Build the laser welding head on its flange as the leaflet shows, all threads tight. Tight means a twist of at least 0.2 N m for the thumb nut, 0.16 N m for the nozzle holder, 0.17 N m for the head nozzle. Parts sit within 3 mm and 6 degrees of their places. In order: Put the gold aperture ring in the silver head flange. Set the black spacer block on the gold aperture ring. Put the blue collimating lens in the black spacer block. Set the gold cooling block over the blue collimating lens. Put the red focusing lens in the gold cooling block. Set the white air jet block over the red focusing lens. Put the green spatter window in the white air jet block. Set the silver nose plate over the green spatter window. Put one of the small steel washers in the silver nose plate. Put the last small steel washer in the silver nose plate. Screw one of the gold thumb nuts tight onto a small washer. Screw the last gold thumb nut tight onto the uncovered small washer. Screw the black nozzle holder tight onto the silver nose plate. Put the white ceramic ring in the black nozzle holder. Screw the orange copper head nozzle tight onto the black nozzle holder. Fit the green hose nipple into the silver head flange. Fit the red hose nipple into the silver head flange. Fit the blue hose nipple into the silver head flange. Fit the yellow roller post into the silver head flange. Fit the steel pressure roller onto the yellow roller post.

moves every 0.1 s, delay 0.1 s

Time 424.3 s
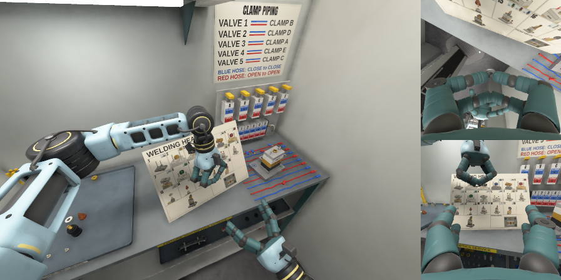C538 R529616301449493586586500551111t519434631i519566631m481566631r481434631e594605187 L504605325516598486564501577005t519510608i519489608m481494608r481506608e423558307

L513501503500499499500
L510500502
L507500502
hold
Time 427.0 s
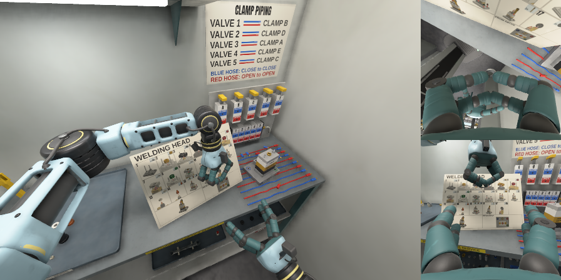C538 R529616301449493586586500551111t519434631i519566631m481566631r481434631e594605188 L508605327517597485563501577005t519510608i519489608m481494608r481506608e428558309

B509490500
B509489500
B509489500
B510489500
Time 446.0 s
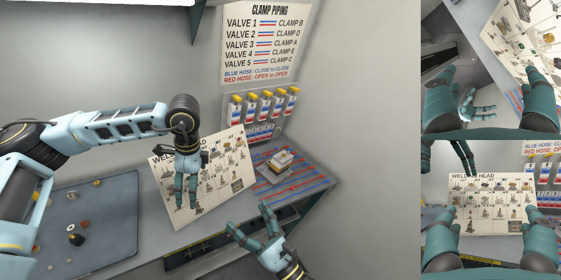C538 R529617301449493586586500551111t519434631i519566631m481566631r481434631e593605187 L488592315500600500516500599112t518566631i519434631m481434631r481566631e412549302

hold
hold
hold
hold
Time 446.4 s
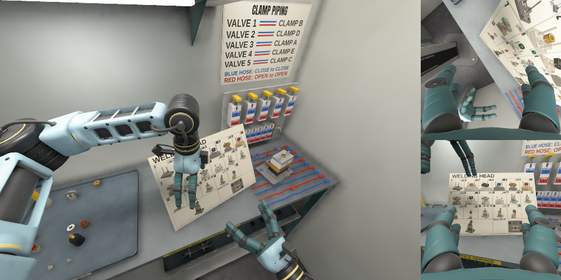C538 R529616301449493586586500551111t519434631i519566631m481566631r481434631e594605188 L488592315500600501516499599112t518566631i519434631m481434631r481566631e413549303

L500500499
hold
hold
L494499498500498500500t500498500i500504501m500503501r500496501
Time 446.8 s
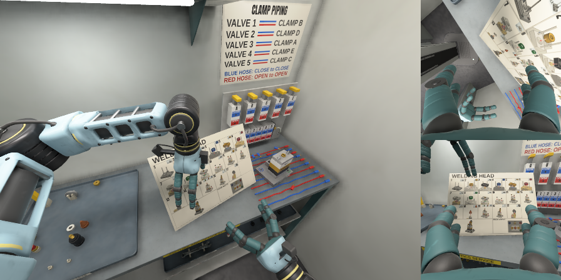C538 R529616301449493586586500551111t519434631i519566631m481566631r481434631e594605188 L488592315500600501516499599112t518566631i519434631m481434631r481566631e413549302

L489498496500495500500t500494502i500510503m500509503r500490503
L479496494500492500500t500495500i500505500m500505500r500495500
L470494492500489500500t500491499i500509499m500509499r500491499
L460492490500485500500t500491499i500508499m500508499r500492499
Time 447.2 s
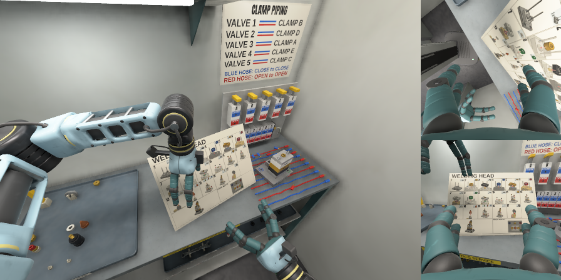C538 R529616301449493586586500551111t519434631i519566631m481566631r481434631e594605187 L482591313500600501509499600101t518559632i519442632m481441632r481558632e408549300

L452490488500481500500t500490499i500510499m500509499r500490499
L445489487500479501500t500489500i500511500m500510500r500489500
L442489486499478501500t500488500i500511500m500510500r500489500
L441489486499477501500t500488500i500511500m500511500r500489500
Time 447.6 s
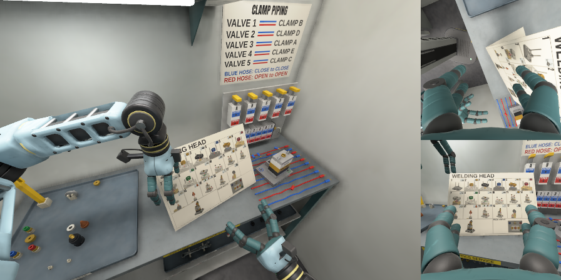C538 R529616301449493586586500551111t519434631i519566631m481566631r481434631e594605188 L467588310500600501488499599075t519545631i519454631m481452632r481546631e395549289

L442491486499477501500t500488500i500511500m500510500r500489500
L442493486500477501500t500488500i500511500m500510500r500489500
L442496487499478501500t500488500i500511500m500511500r500489500
L441502490499480501500t500489500i500512500m500511500r500488500
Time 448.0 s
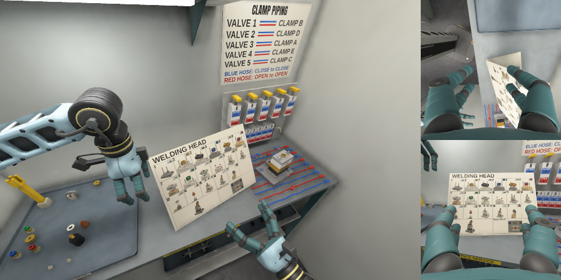C538 R529616301449493586586500551111t519434631i519566631m481566631r481434631e594605188 L449586306500600501464499593048t519531631i519466632m481464632r481534631e383551273

L441508493499483501500t500495500i500505500m500512500r500495500
L441513495500484501500t500496500i500506500m500506500r500494500
L441515497500485501500t500499499i500502499m500503499r500498499
L441517496500486501500t500495499i500507498m500505498r500493498
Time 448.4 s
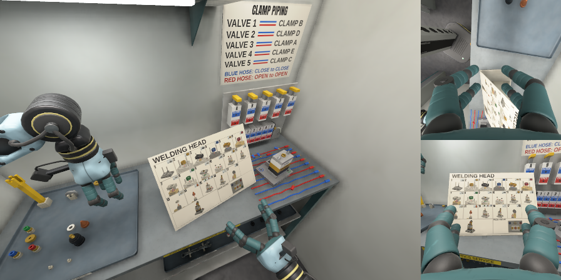C538 R529616301449493586586500551111t519434631i519566631m481566631r481434631e594605188 L431589305501600500448500585034t519524631i519474631m481474632r481526631e376555255

L441518496500486501500t500499500i500503500m500503500r500497500e495509450
L441519497500486501500m500502500
L441519497500486501500
L441518497500486502500t500501500e502506465
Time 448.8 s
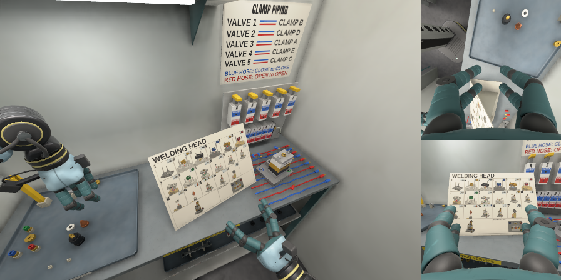C538 R529615301449493586586500551111t519434631i519566631m481566631r481434631e594605188 L410594304501600500434500576030t519523631i519476631m481476631r481523631e375556240

Re499497500 L442519497500486502500
L441519497500486502500e503504474
Re499495501 L441520497500486501500
L442522497500486501500e503505483
